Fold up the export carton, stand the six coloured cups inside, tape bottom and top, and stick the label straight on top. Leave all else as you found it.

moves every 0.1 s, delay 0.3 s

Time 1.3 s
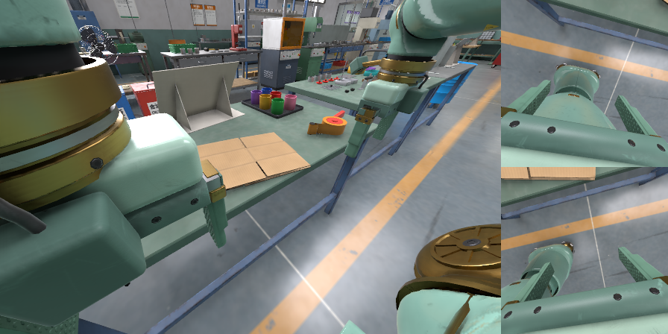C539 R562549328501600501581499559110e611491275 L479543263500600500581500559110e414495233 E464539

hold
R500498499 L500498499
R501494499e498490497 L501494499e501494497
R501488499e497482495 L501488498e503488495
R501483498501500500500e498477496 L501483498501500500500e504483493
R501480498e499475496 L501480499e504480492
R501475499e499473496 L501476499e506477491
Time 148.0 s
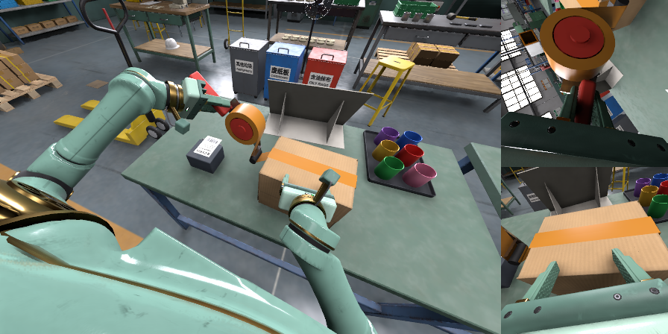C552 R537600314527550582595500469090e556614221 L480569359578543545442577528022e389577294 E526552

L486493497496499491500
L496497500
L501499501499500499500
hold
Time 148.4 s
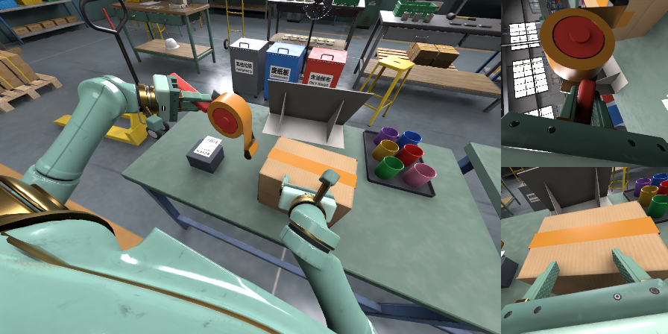C552 R537600314527550582595500469090e556614221 L470564356586529542460589519022e387582282 E526552

hold
L500499500
hold
R500496499498499501480 L501504507493497496500
R501476495498498501500e493497513 L503512519480490492500
R508460501500494500500e504493525 L504517526472486489500
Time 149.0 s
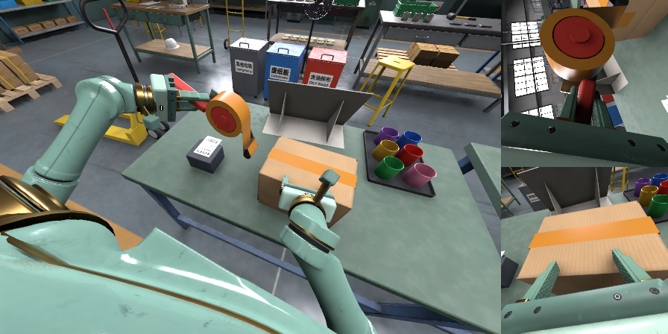C552 R537600314527550582595500469090e556614221 L469564356586529542460590519022e387583281 E526552

R519463514501487499500e521490527 L506519524470485489500e501490516
R528467523502482498500e534488526 L509523522470485489500
R532468526502481498500e541484524 L512527521469485489500
R533470526503481499500e546481521 L515531520469485490500
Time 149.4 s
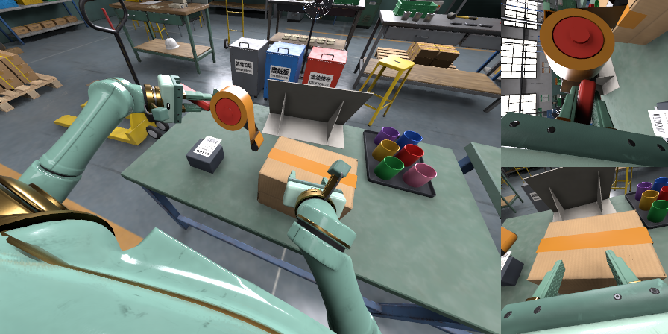C552 R539588314521551583597499476070e559612229 L471570365583533546471595484022e386579286 E526552

R534472524503482499500e549478515 L518534518470485491500e518505521
R538476521503482499500e550477508 L523538515470484491500e525514519
R542481517503481499500e548477500 L527542512470483491500e531519517
R544489512503481498500e541481493 L529546509471482493500e535522515
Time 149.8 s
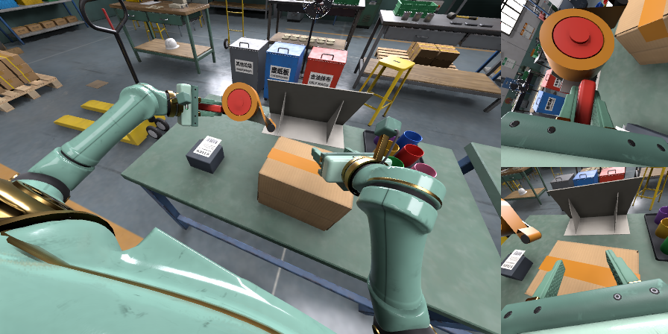C552 R551577324501548588600497501070e573606237 L475581373578541548491582443022e389577292 E526552

R544496507503482498500e534484488 L530548508472482494500e539523513
R539505501503482499500e525490485 L532549506473481495500e543523510
R531515495503482499500e516496484 L533552504475480496500e546522507
R520526490503482499500e507503483 L532552503478480497500e547520503
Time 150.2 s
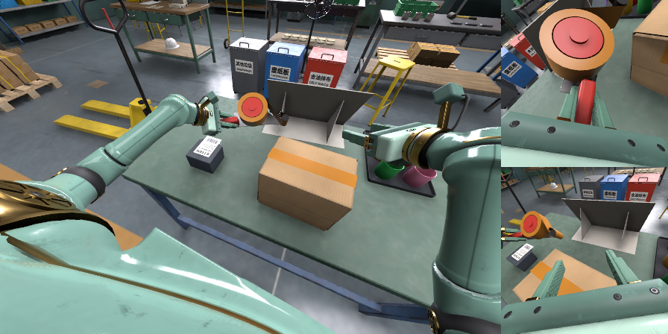C552 R569569332477546586596494529070e593596238 L487601379570555546519547414022e402585300 E526552

R509536485503482499500e500508482 L531553503480479499500
R501543481503482498500e496512481 L524541501486483500500
R497547477503482498500e494513482 L512518499495492499500
R495548476503481498500e493511485
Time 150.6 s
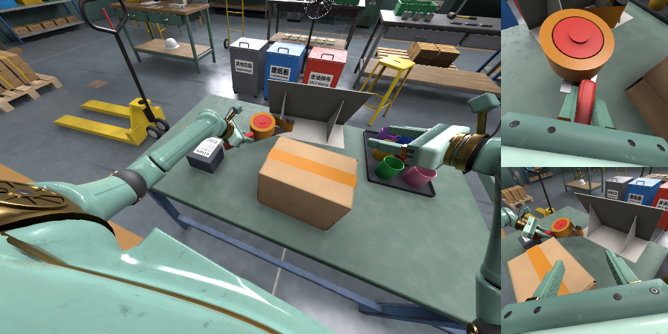C552 R584577330452542577582491557070e601595229 L502628383558571541552507415022e428596305 E526552

R494549478502481498500
R495549479502482498500 L500498499501500500500
R496550477502482498500
R496537482502486499500
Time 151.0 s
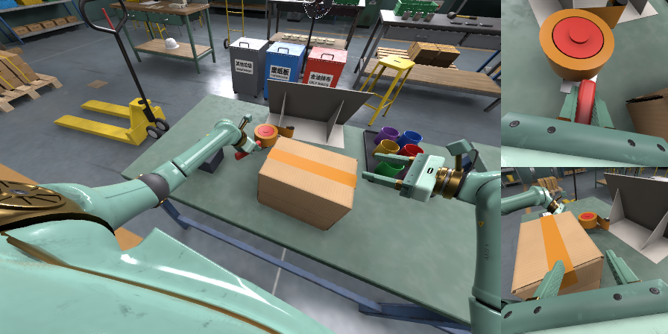C552 R583596322435540564565486575070e598599223 L507636383553575540562499421022e432598304 E526552

R498516492 L499498500502500499500
R499503498 L499498500
hold
hold
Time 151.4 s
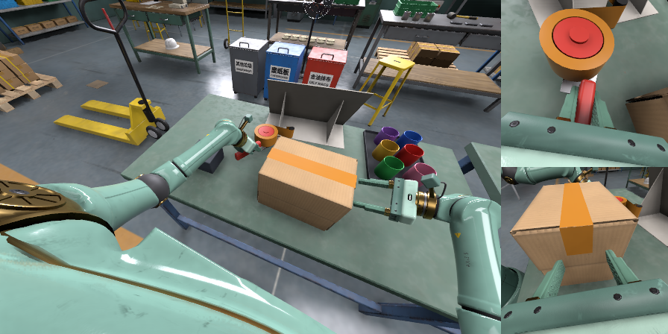C552 R581616313421540547544482588070e597601222 L507636383552575540562499421022e432598304 E526552

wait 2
R500499500 L500498500
hold
R500499500500499500500
hold
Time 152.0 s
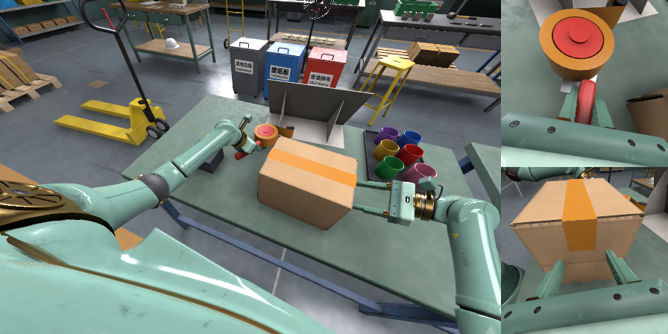C552 R581617313421540547543482588070e597601222 L507636383552575541562500421022e432598304 E526552

hold
L499513499
L498527499
L498525499
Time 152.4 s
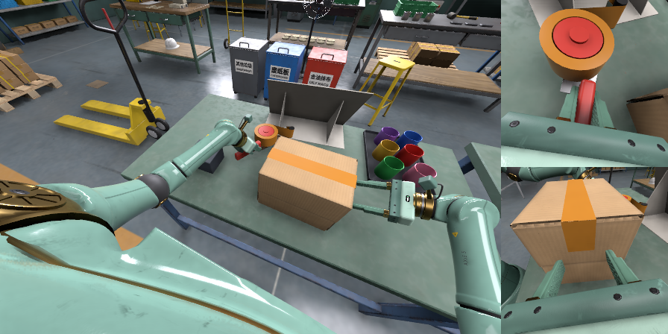C552 R581617313421540546543482589070e597600222 L507636383553575541562500421022e433598304 E526552

L499514499
L499505499
L500501499501500500528
hold
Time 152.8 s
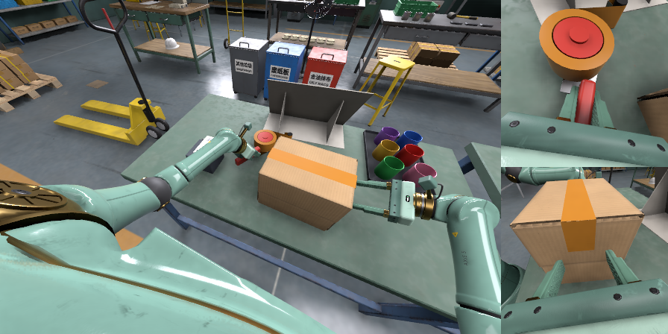C552 R581617313421540546543482589070e597600222 L507646383553575541562500421022e434599303 E526552

L499500499500500500500
L499500500
L499497499
L497483496
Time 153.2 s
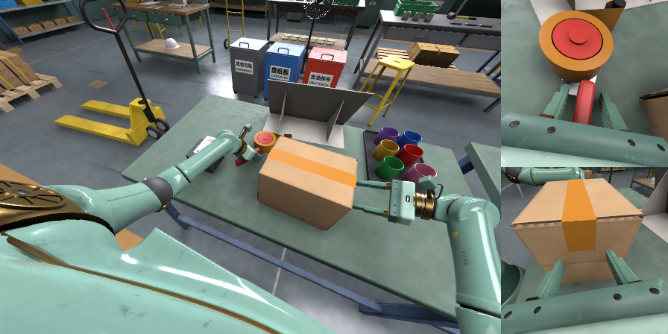C552 R581617313421540546543482589070e597600222 L507646383552575541561500421050e434599303 E526552

L494468493
L492463491
L493465489499502500520
L500481479496514500500
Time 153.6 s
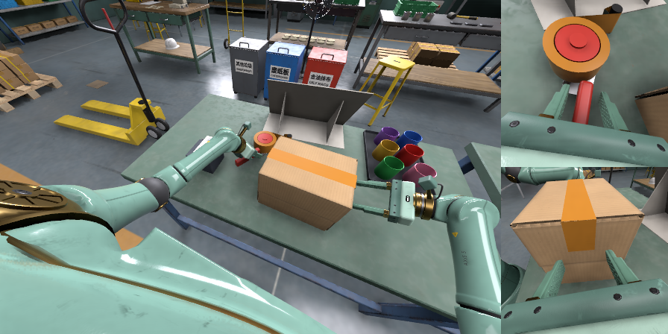C552 R581617313421540546543482589070e597600222 L506641382552574541562500421050e433599302 E526552

L506496469493527500500
L508499464494532497500
L508495463497533493500e496497502
L508490465500533489500
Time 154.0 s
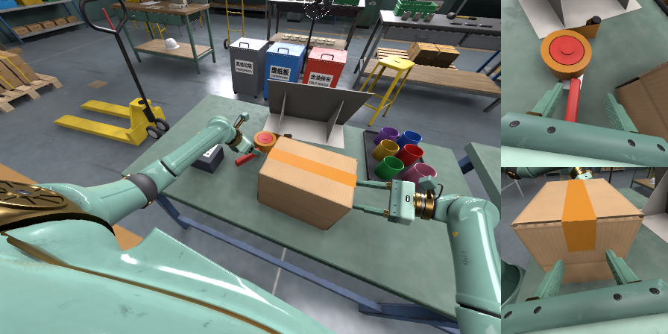C552 R581617313421540546543482589070e597600222 L505630373559576526545496411070e424595305 E526552

L508485468503531486500
L506483471505529483500
L504482473507528481500
L502479475510526478500
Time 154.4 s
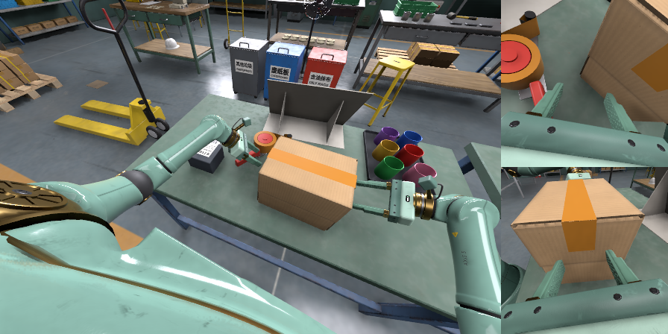C552 R581617313421540546543482589070e597600222 L509626358575566494497494400070e423594305 E526552

L500479478511522479500
L499487486507513487500
L500495495
hold
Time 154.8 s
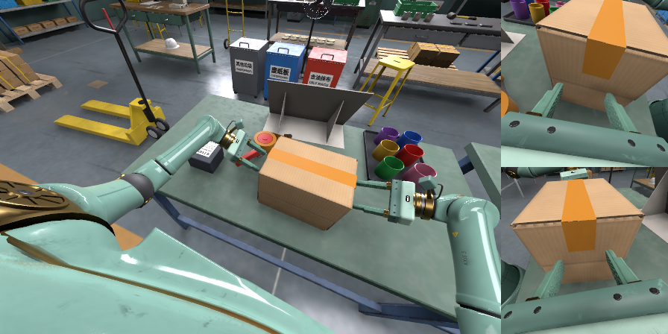C552 R581617313421540546543482589070e597600222 L510619348584548474465511407070e423596303 E526552

hold
hold
hold
hold
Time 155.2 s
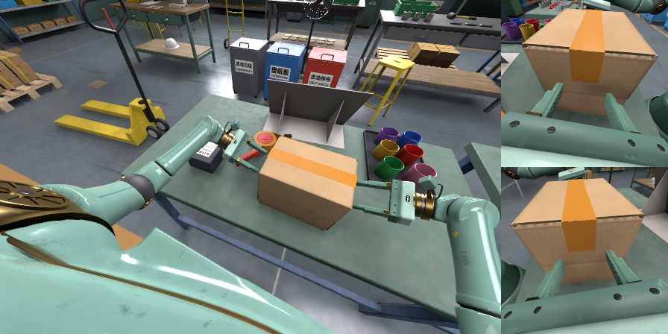C552 R581617313421540546543482589070e597600222 L510617346585542469459518411070e423597303 E526552

L500500499
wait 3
R494500502 L503500499
R488500503500501500500 L506500497500501499500
R487501504 L508500497
R488501503500501500500 L508500497
R493500502 L508500497
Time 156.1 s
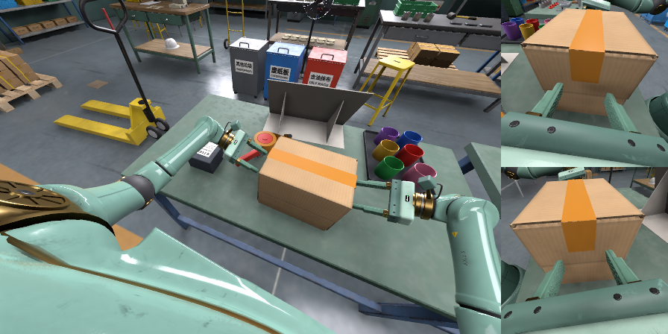C552 R580617314421540546543482589070e596601222 L511617346585542469459518411070e424597302 E526552

R498498500 L507499496500501500500
R498490500 L506499497
R496482500499500501500e502498502 L505498497
R494479498492499508500 L503490497
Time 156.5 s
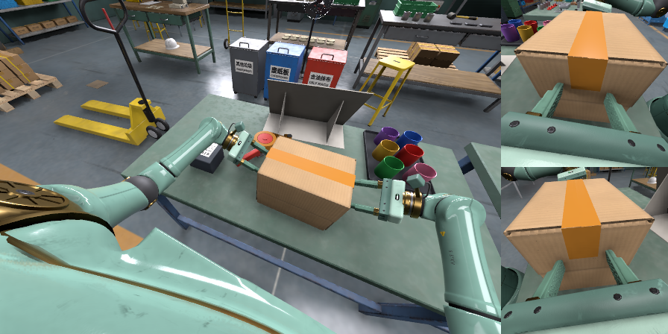C552 R576617315422540547544483588070e595602222 L514617345585542468458518411070e426597303 E526552

R492478496485499515500 L502482497498500500500
R492481494481500518500 L501477494489500502500
R492485493480499518500 L500476491479500503500
R491489493480499518500 L499479490474499504500
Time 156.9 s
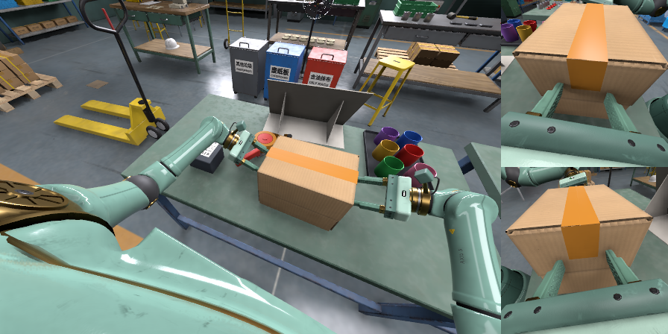C552 R576610314418538543545494589071e599599224 L514615345585542468458517411070e425596304 E526552

R491492494480500518500 L499483491473498504500
R491494494480501518500 L499488490473497504500
R491496494480501518500 L499492490473497504500
R492496495480502517500 L500494491474496505500
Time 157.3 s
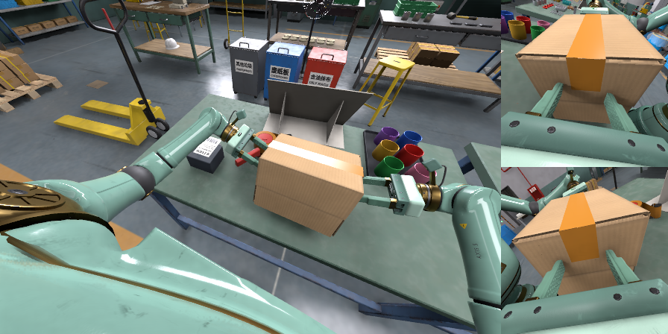C552 R574604311411529536543527586071e602596224 L512607342583536457457492410071e424592308 E526552

R493497496479503516500 L501496492474495506500
R493498496479504516500 L500497491474495506500
R492500496480504515500 L500498491475494506500
R493501498479505515500 L501499492475493506500e494507489
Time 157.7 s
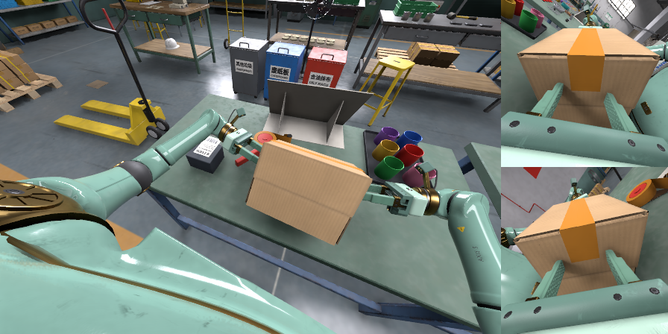C552 R572603309407516532535562570071e604595223 L511603339583523448462454419070e422590309 E526552

R494502499478506514500 L501500492475493507500e498512486
R494503499478506513500 L502500493475493507500e499515483
R494505499477506512500e494508489 L503502493475493507500e498513484
R495506501477507511500e491510489 L503504494476493508500e498512484
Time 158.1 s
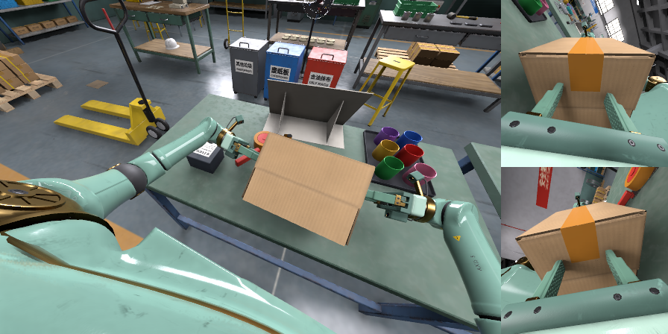C552 R571603307407504536519590539070e604596217 L510602336586508450475421445070e419593305 E526552

R496506502477508510500e496506488 L503504495476493508500e497509486
R497507503476508510500 L503504496476493509500e492505488
R497508503476508509500 L503504497476492509500e492505487
R497509504475508507500 L503505498476491510500e493506485
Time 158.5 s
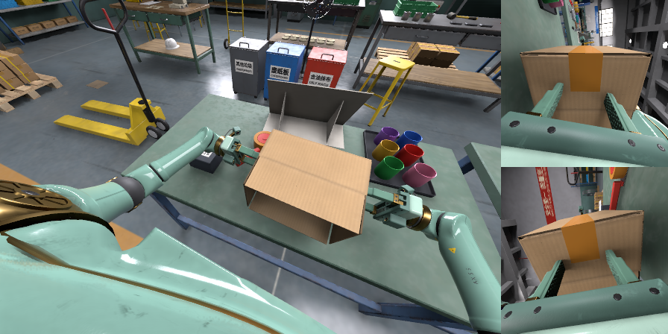C552 R570604306410500544505599510070e603598214 L509603334590502457489405472070e418596300 E526552

R497511504475507506500 L503506499477490510500
R498513504475507506500 L504507500477490511500
R499514505474507505500 L505508501477491511500
R499514506474506505500 L505509502477491512500
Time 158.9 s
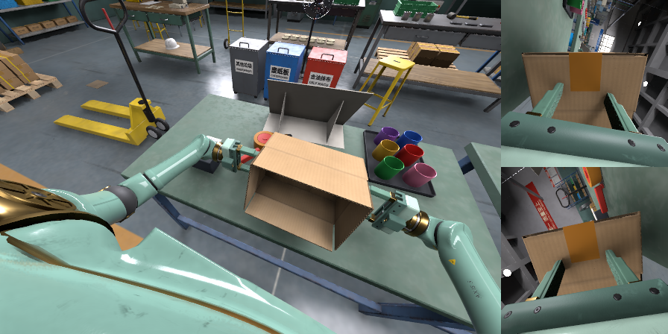C552 R571607308416505553489596474070e604598208 L509606334595502467505400507070e414598294 E526552

R499515506474505504500 L505510503478491513500
R499516507474504503500 L504511504478492513500
R499518507474504503500 L504512505478492514500
R500519507473503502500 L505514506479493515500
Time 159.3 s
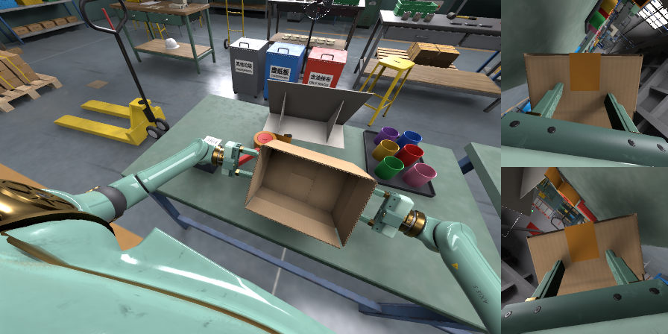C552 R572612310421518558475577442071e609594207 L509611336597511479520411542071e408595294 E526552

R500520508473502502500 L505515505479493515500
R500522509473502502500 L505517505479493516500
R499523508475501501500 L505519506479495516500
R498521506485500500500 L505521506479496517500
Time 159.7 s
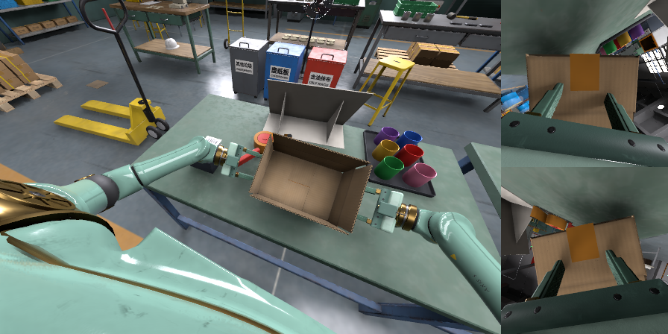C552 R574621314423539551466543416070e614586216 L510618339594529483532439573070e406588301 E526552

R496517503495500500500 L505522505481496516500
R496512500 L504521502488497510500
R497506500 L504517500
R502502498 L504512499499499500500
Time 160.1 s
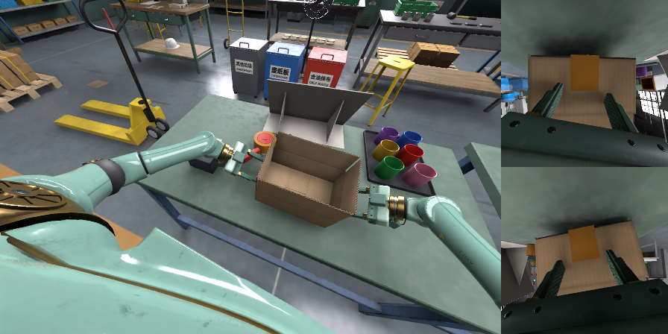C552 R575630316423550540464517408070e613584224 L511625341587544478537469588070e409584307 E526552

R508499496 L502507499
R513499494 L495503501
R514499494 L488500504
R509499497 L485498506
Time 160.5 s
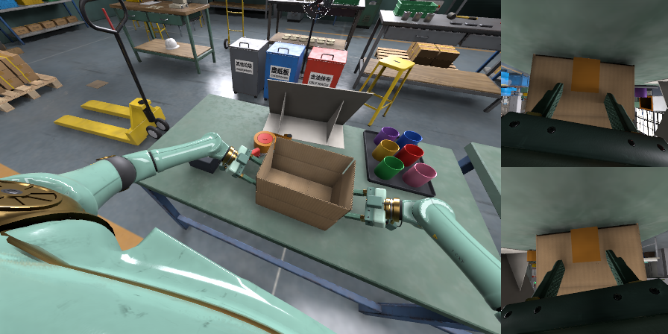C552 R576633316423551539463516408070e612586224 L511633342583549475538482591070e414586309 E526552

L485499506
L490499503
hold
hold
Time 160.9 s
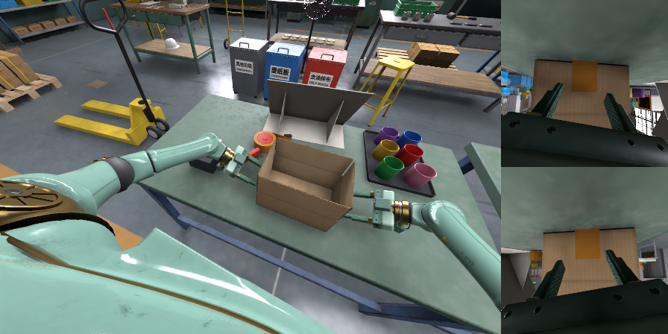C552 R581633314423551539464516408070e613585223 L507634344584549475537482591070e412585308 E526552

hold
R508490495 L495488502
R520483489501500498460 L491476504
R537496484504499488460 L490471505
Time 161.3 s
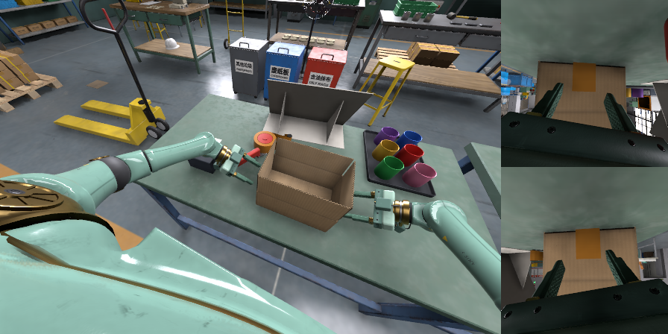C552 R581633314423551539464516408070e613585224 L505634345584549475537482591070e411585308 E526552

R551514481506498477460 L491472504502502500500
R558518478506497472482 L492470503512509499500
R558514475506496472500 L494468501523516498500
R559509472505495471500 L495469498529519498500
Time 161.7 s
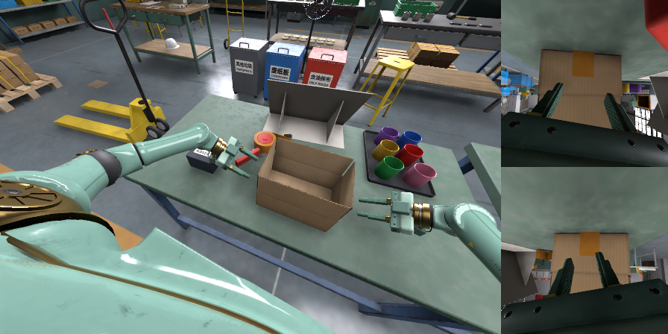C552 R596633308433562541469527409029e619580217 L501622347583550475538481591070e406578310 E526552

R558506470504494472500 L495471496530519499500
R557503469503492472500 L493470495529519500500
R556500469502491472500 L492471496529519500500
R556496468501490472500 L491472496529520501500
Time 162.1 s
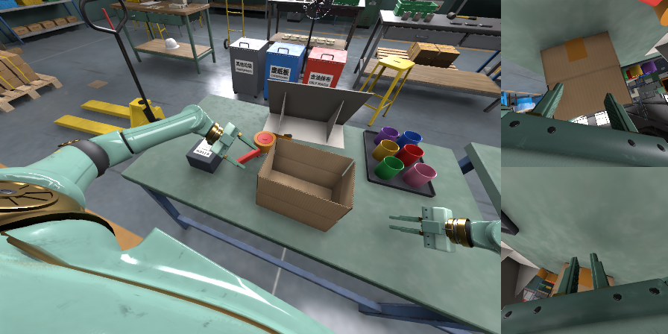C552 R622638296461581543492544410020e624573205 L498609346578558476558448563070e402572311 E526552

R557491467500489472500 L490473496529520502500
R554487465499489472500 L489475497528519502500
R552483463498487472500 L489476497528519503500
R550478463496486472500 L489476498529519504500
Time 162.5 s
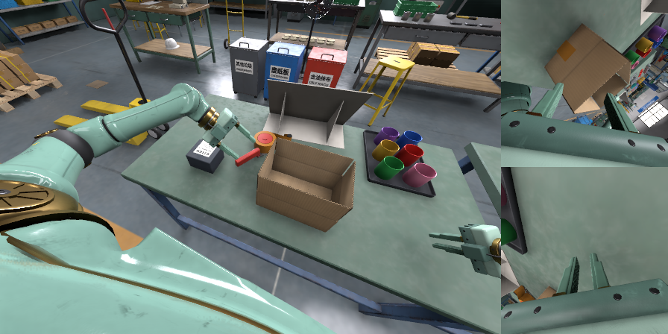C552 R647636282492590542525542413020e627565195 L494597344570569483571432515070e397565311 E526552

R548474464495486473500 L489478498528519505500
R547470463493484472500 L488478498528520506500
R541471465492485474500 L488478498528519506500
R524481478495491485500 L489478498528518507500
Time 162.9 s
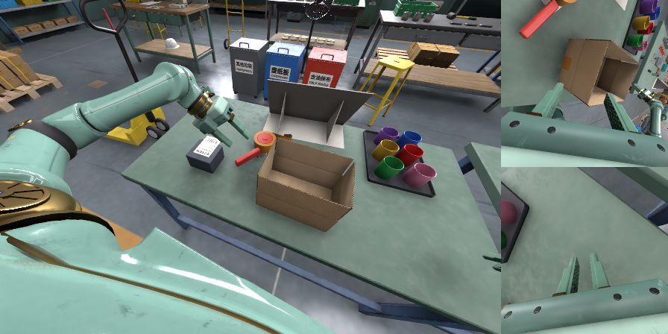C552 R670627266522589539557520421020e628554183 L490586343562578497572441464070e393559311 E526552

L489479498529518509500
L488478498529518510500
L488480497525516510500
L492487498515510506500
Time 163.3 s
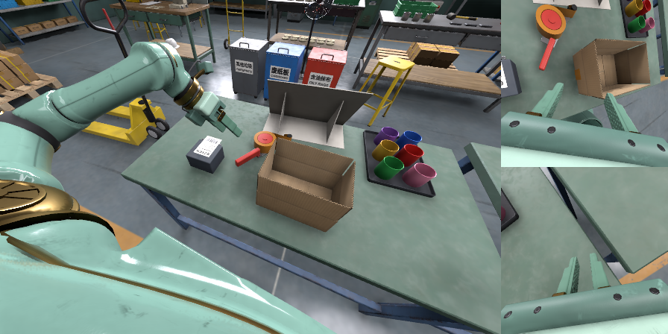C552 R681619256538585537571499430020e628545178 L485578343555582513562470428070e391554310 E526552

hold
L500500500500500500500
hold
B500500501
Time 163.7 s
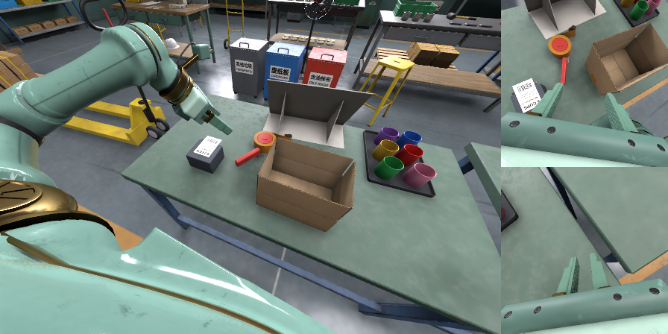C552 R681619256538585537571499430020e628545178 L481571342550582528548501413070e388549308 E526552

B500500508
B500499522
B500498537
B500497550
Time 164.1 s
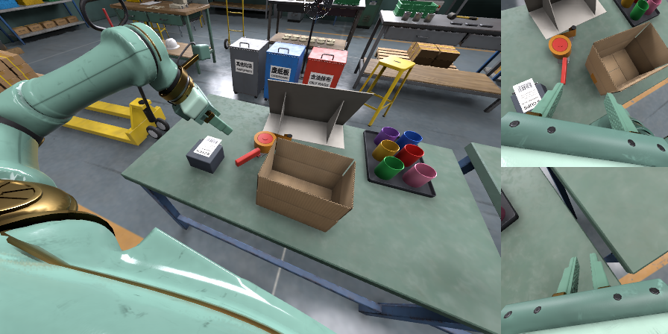C552 R681619256538585537571499429020e628545178 L481571342550582528549500413070e388549308 E526552

B500496559
B500496566
B500496569
B500496568
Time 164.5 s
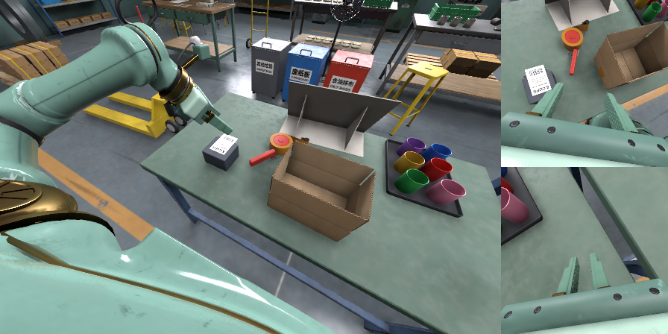C552 R681619256538585537571499429020e627545175 L481571342550582528549500413070e390549310 E526552

B500496562
B500496553
B500497543
B500499528
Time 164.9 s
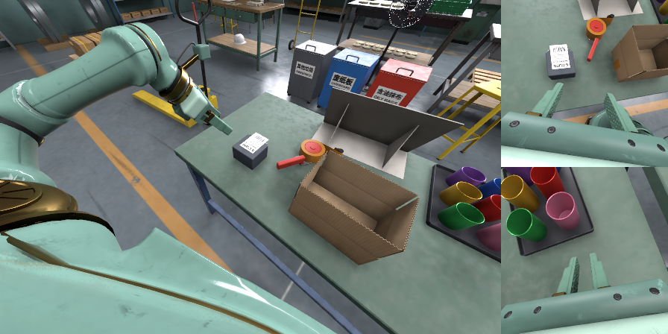C552 R681619256538585537571499429020e627545175 L481571342550582528549500413070e390549310 E526552

B500500512
hold
hold
B500500500 E499500
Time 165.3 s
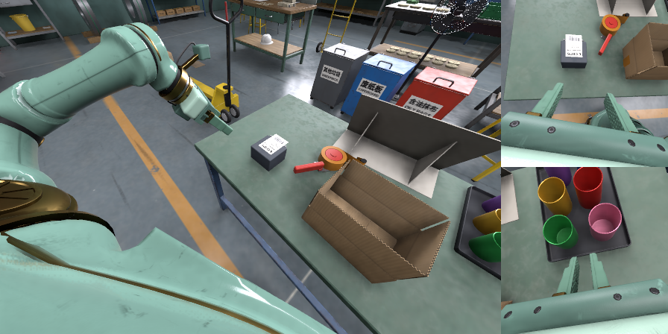C552 R681619256538585537571499429020e628545178 L481571342550582528549500413070e388549308 E526552

E487500
E462500
E429500
E398500
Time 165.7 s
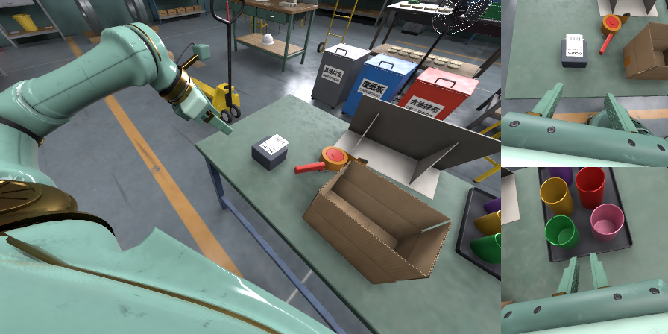C552 R681619257538585537571499430020e628545178 L481571342550582528549500413070e387549307 E526552

E373500
E359500
E355500
E363500
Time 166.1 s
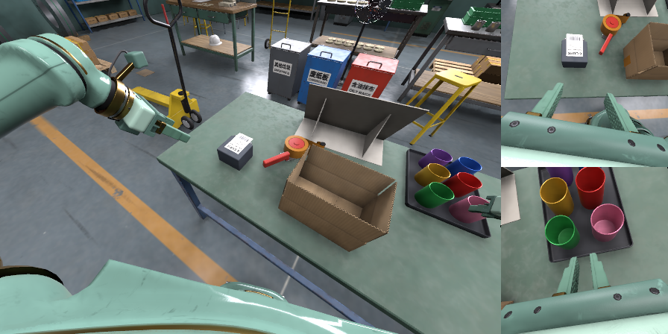C552 R664619313524585547590499456020e638545221 L447571330538582542574500433070e369549268 E508552

E382500
E411500
E446500
hold
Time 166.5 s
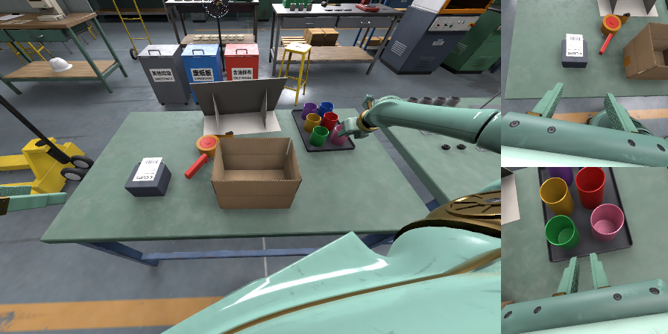C552 R585619392492585552599499516020e617545303 L399571280506582557599500488070e372549185 E472552

hold
hold
hold
hold
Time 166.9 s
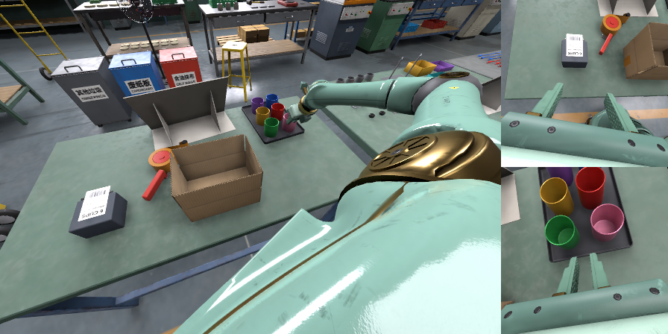C552 R544619408480585549592499539020e596545329 L390571254493582557599500513070e386549155 E458552

hold
R498516510499500500488
R496532520
R494539523499501499500
R494539521
R495539513
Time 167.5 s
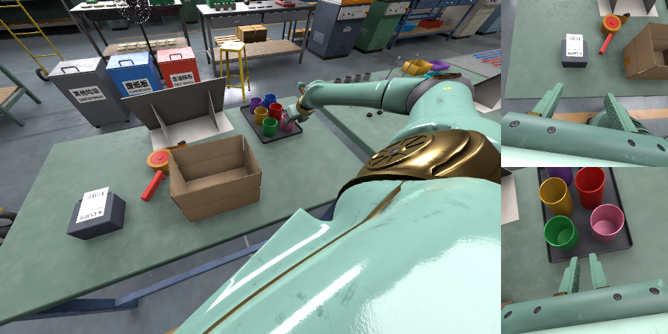C552 R542622410480585548592499540006e594549331 L390571254492582557599500513070e387549155 E458552

R497538506
R499529502
R501518501
R501509500
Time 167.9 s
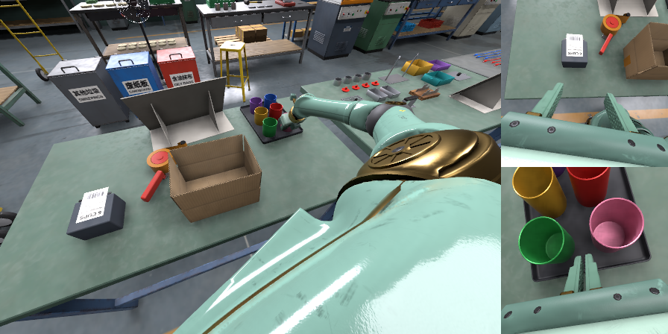C552 R540641419480586547592499539006e580567334 L390571254492582557599500513070e387549154 E458552

R500504499500500500500
R502504494
R504505489498500499500
R505505483497500499500
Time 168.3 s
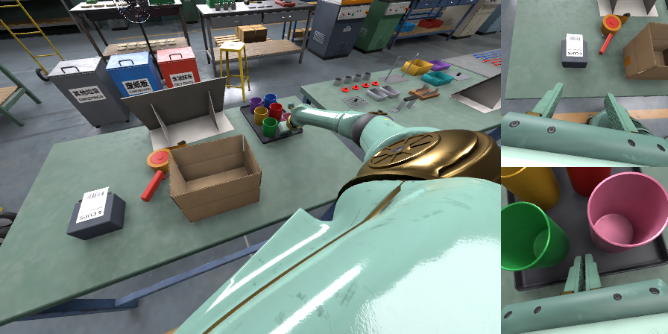C552 R540648420480585548592499539006e577570334 L390571254492582557599500513070e387549155 E458552

R506504479497500499500
R507505476497499499500
R508505475496499499500
R509505472495500498500
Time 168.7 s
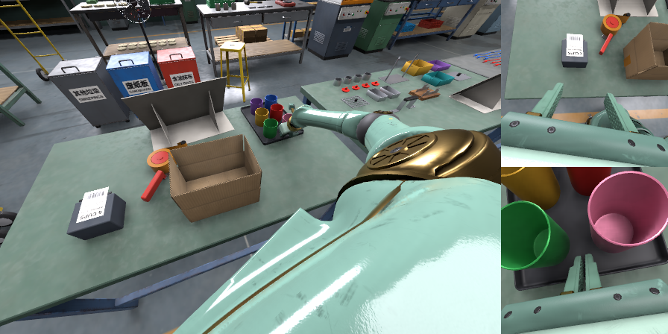C552 R541648415481586547592499539006e583567333 L390571254492582557599500513070e387549155 E458552

R509505470496500498500
R509505469496500498500
R510504469495500498500
R511505468495500498500
